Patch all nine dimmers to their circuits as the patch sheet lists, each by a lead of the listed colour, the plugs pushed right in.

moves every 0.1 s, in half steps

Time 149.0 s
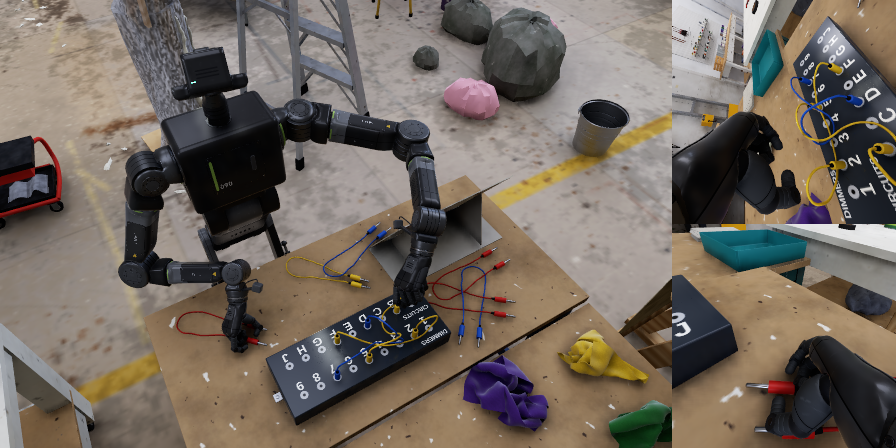C551 R425841415542587473445501417020t518521607i517569607m506543575r490541566l479539559e341806461 L541787416528591469574500568017t517476607i517431608m506457574r490459566l478461559e545741522

R494498503
R494488503
R496476500t496500500
R498466498t502502501
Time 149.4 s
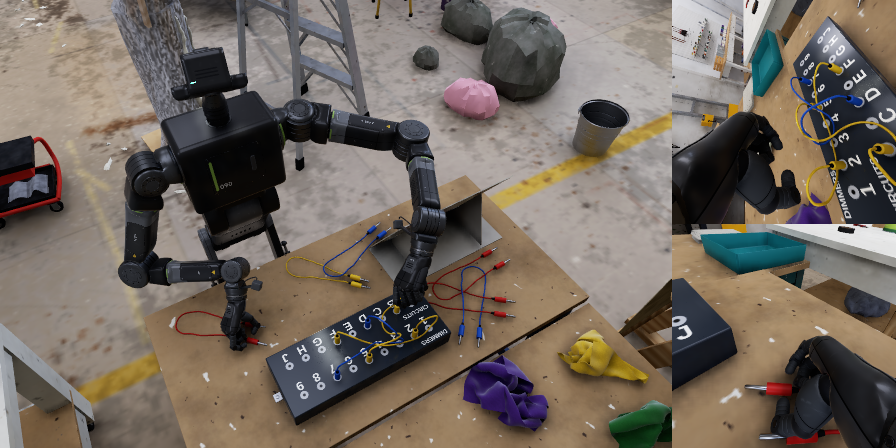C551 R425838415542587473445500417020t512522606i517569607m506543575r490541566l479539559e341806461 L541787416528591469574500568017t517476607i517431608m506457574r490459566l478461559e545741522

R495470513498494500500t504503501
R491480531500486500500e472490499
R489490545500480500500e460486502
R487492548500478498500t501501500e458484504
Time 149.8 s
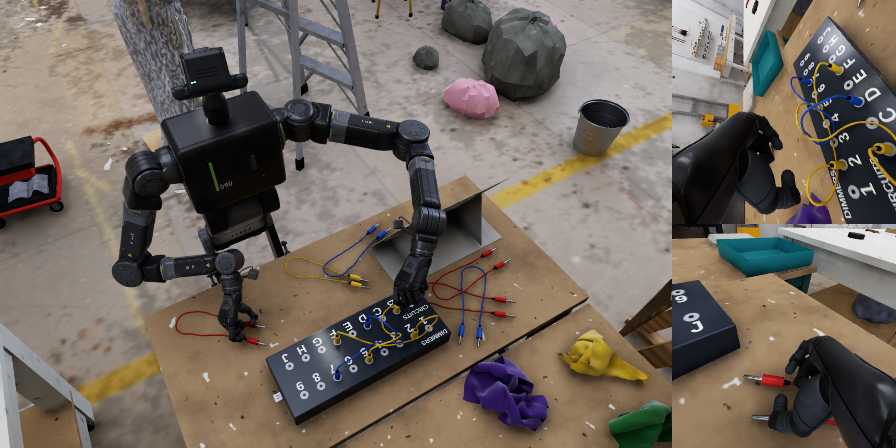C551 R424835422544587477454500411017t516525607i517569607m506543575r490541566l479539559e337804461 L541787416528591469574500568017t517476607i517431608m506457574r490459566l478461559e545741522

R487492548500478498500e458484504
R487490548500478500500
R490492535500484500500
hold
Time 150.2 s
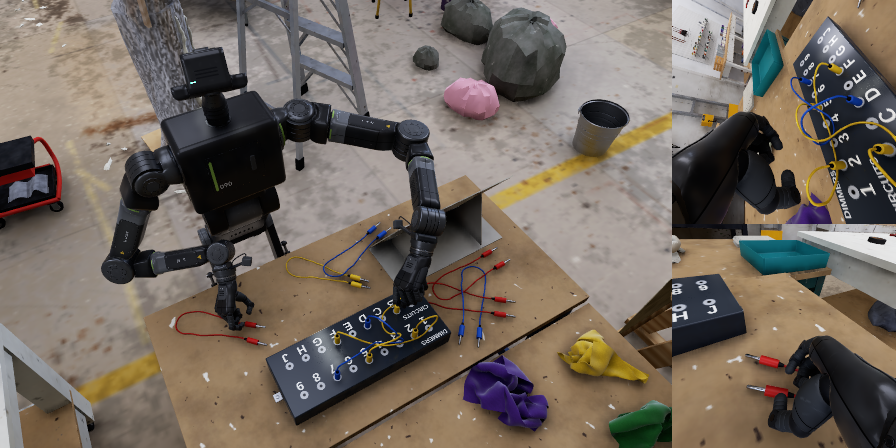C551 R422833430547587483465500406016t517525607i517569607m506543575r490541566l479539559e330802462 L541787416528591469574500568017t517476607i517431608m506457574r490459566l478461559e545741522

hold
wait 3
R498500498
hold
hold
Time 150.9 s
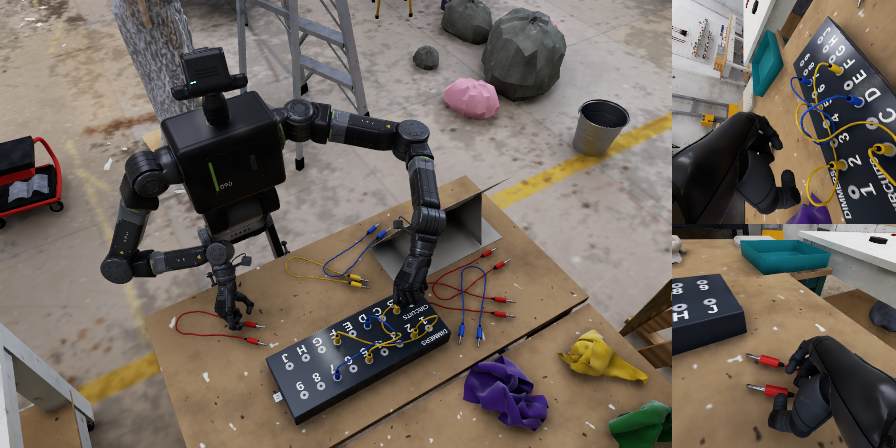C551 R422834430547587483465500406016t517525607i517569607m506543575r490541566l479539559e329801462 L541787416528591469574500568017t517476607i517431608m506457574r490459566l478461559e545741522

hold
R498520496500486500500
R497540494500474500500
R495546494500478500500
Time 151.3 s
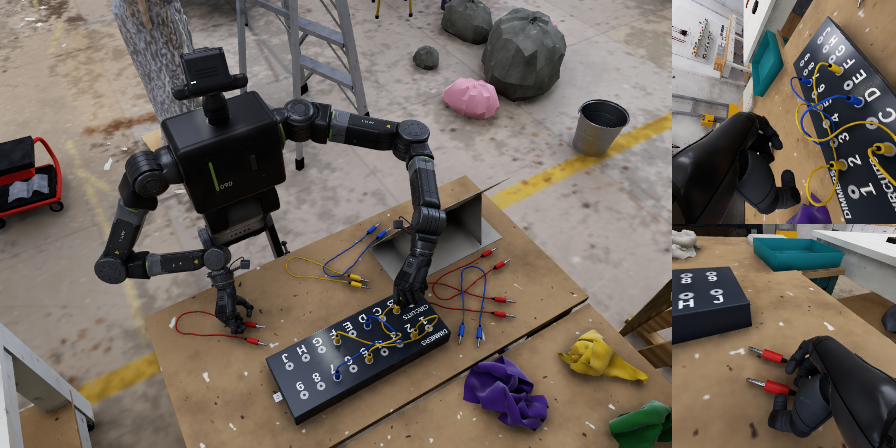C551 R421839430548587488476500403016t517525607i517569607m506543575r490541566l479539559e326799460 L541787416528591469574500568017t517476607i517431608m506457574r490459566l478461559e545741522

R496536498500488500500
R498520500
hold
hold
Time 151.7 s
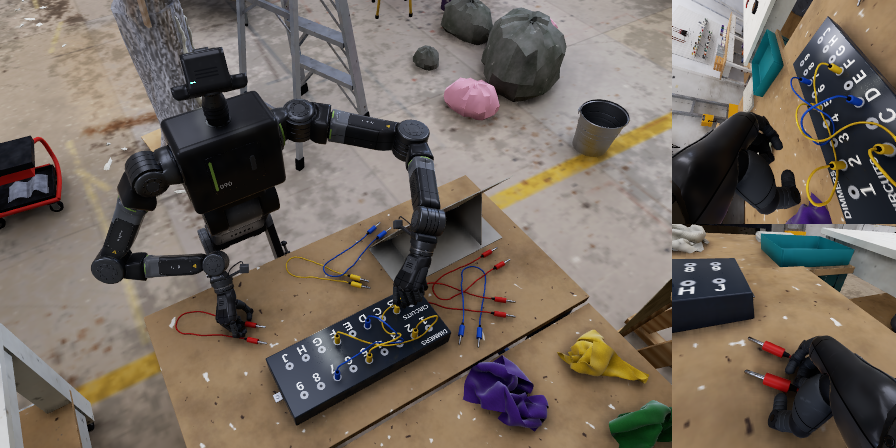C551 R421842430549587489479500402016t517525607i517569607m506543575r490541566l479539559e324798460 L541787416528591469574500568017t517476607i517431608m506457574r490459566l478461559e545741522

hold
R498500500i500500501
hold
hold
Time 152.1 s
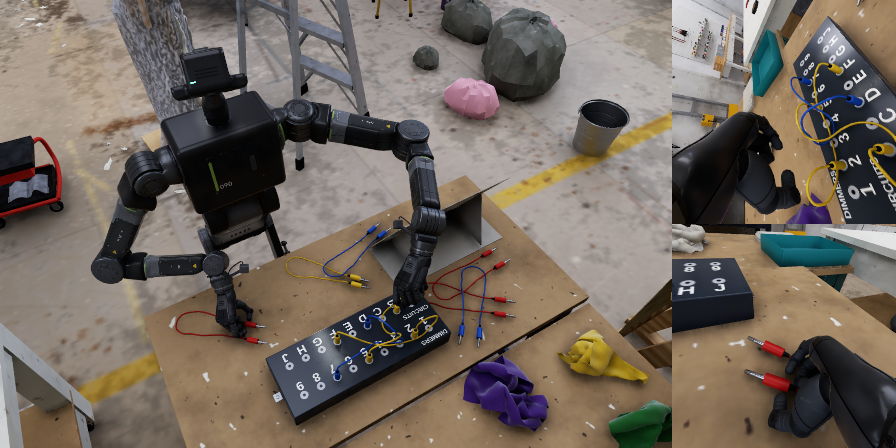C551 R421843430549587489479500402016t517525607i517569608m506543575r490541566l479539559e324798460 L541787416528591469574500568017t517476607i517431608m506457574r490459566l478461559e545741522

R498500502
hold
hold
hold
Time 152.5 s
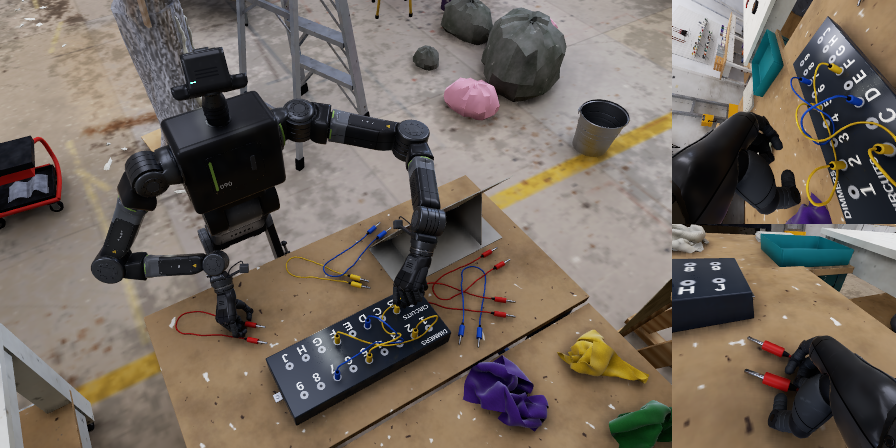C551 R421843430549587489479500402016t517525606i517569608m506543575r490541566l479539559e324798460 L541787416528591469574500568017t517476607i517431608m506457574r490459566l478461559e545741522

Ri500500499
hold
Rt501505500i501495500
hold
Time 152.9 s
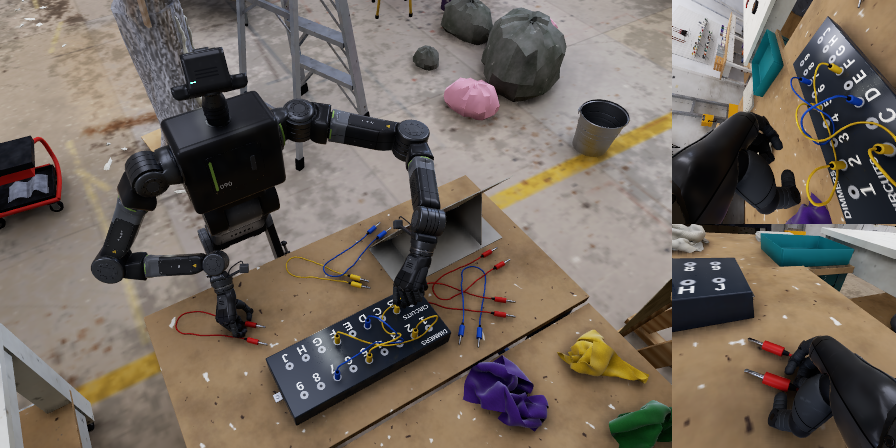C551 R421843430549587489479500402012t517528607i518566608m506543575r490541566l479539559e324798460 L541787416528591469574500568017t517476607i517431608m506457574r490459566l478461559e545741522

Ri500495500
Rt500502500i500495500
Ri501495500
Rt500502500i501495500
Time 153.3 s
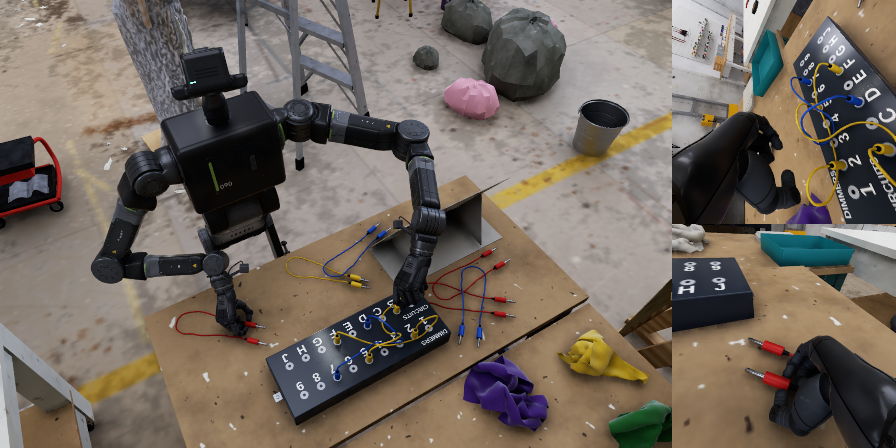C551 R421843430549587489479500402006t518531607i518560608m507543575r490541566l479539559e324798460 L541787416528591469574500568017t517476607i517431608m506457574r490459566l478461559e545741522

Rt500499500i501495500
Rt500501499i500498499
Rt500509496i501492495m500500497r500500498l500500499
Rt501517492i502486491r500500497l501500497
